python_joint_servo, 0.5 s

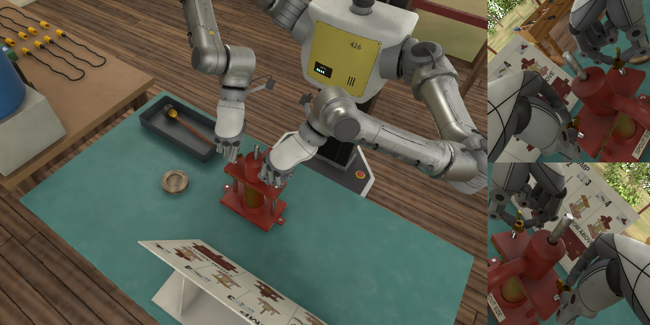R joints 125 52 -117 96 -76 37 -140, 634 -46 188, 0 0 -100, 91 42 0, 2, tips 18 38 122, 18 64 124, 7 48 70, -11 46 62. L joints 80 53 -49 98 -107 80 -145, 633 86 187, 0 0 -100, -91 42 0, 2, tips 18 -39 122, 19 -66 123, 7 -48 71, -11 -45 63. Torso joints 531. Base. Camera 1078 298 878, -50 -36 -79, -59 81 1
right.servo_j([2.177, 0.910, -2.037, 1.675, -1.330, 0.651, -2.438])
right.gripper.move(0.002)
right.move_thumb(0.018, 0.038, 0.122)
right.move_index(0.018, 0.064, 0.124)
right.move_middle(0.007, 0.048, 0.070)
right.move_ring(-0.011, 0.046, 0.062)
left.servo_j([1.391, 0.924, -0.863, 1.712, -1.867, 1.395, -2.523])
left.gripper.move(0.002)
left.move_thumb(0.018, -0.039, 0.122)
left.move_index(0.019, -0.066, 0.123)
left.move_middle(0.007, -0.048, 0.071)
left.move_ring(-0.011, -0.045, 0.063)
torso.move(0.531)
base.move(0.000, 0.000, 0.000)

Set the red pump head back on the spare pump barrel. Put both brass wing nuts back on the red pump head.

right.servo_j([2.163, 0.900, -2.047, 1.683, -1.361, 0.630, -2.409])
right.gripper.move(0.000)
right.move_thumb(0.019, 0.042, 0.120)
right.move_index(0.019, 0.060, 0.122)
right.move_middle(0.007, 0.048, 0.071)
left.servo_j([1.371, 0.925, -0.871, 1.727, -1.884, 1.378, -2.513])
left.gripper.move(0.000)
left.move_thumb(0.018, -0.042, 0.121)
left.move_index(0.019, -0.062, 0.122)
